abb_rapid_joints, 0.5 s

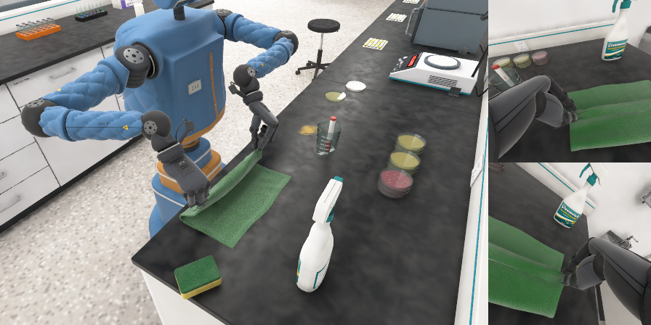R joints 63 88 -54 116 63 -64 47, 493 -472 94, 2 0 -100, 97 -24 2, 0, tips 16 36 124, 24 51 125, 6 45 63, -14 43 57. L joints 95 -3 -91 92 48 -76 119, 502 -183 91, 0 -47 -88, -98 -16 8, 0, tips 16 -36 124, 24 -53 126, 6 -44 67, -13 -41 60. Torso joints 319. Camera 897 -882 693, -42 64 -64, 85 53 -2
T_ROB_R: MoveAbsJ [62.9,88.2,-54.2,115.7,63.5,-63.8,46.8], vmax, fine, tool0;
T_ROB_R: g_MoveTo 0.0;
T_ROB_R: Set_thumb [15.9,35.9,124.5];
T_ROB_R: Set_index [23.8,50.7,125.0];
T_ROB_R: Set_middle [5.6,44.9,63.1];
T_ROB_R: Set_ring [-13.6,43.2,56.5];
T_ROB_L: MoveAbsJ [94.7,-2.7,-90.9,91.6,48.5,-76.0,119.4], vmax, fine, tool0;
T_ROB_L: g_MoveTo 0.0;
T_ROB_L: Set_thumb [15.7,-36.2,124.4];
T_ROB_L: Set_index [24.0,-53.1,125.7];
T_ROB_L: Set_middle [5.6,-43.8,67.4];
T_ROB_L: Set_ring [-13.3,-41.4,60.4];
Set_torso [318.7];

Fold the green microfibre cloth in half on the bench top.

T_ROB_R: MoveAbsJ [60.7,77.9,-56.3,104.2,56.8,-60.5,44.7], vmax, fine, tool0;
T_ROB_R: Set_thumb [18.1,51.4,119.7];
T_ROB_R: Set_index [22.9,36.6,119.3];
T_ROB_R: Set_middle [5.6,44.9,63.5];
T_ROB_R: Set_ring [-13.5,42.8,56.4];
T_ROB_L: MoveAbsJ [88.9,-4.5,-92.5,78.1,44.9,-66.8,112.0], vmax, fine, tool0;
T_ROB_L: Set_thumb [17.7,-50.8,120.1];
T_ROB_L: Set_index [22.8,-38.4,120.1];
T_ROB_L: Set_middle [5.6,-44.3,63.7];
T_ROB_L: Set_ring [-13.4,-42.6,57.9];
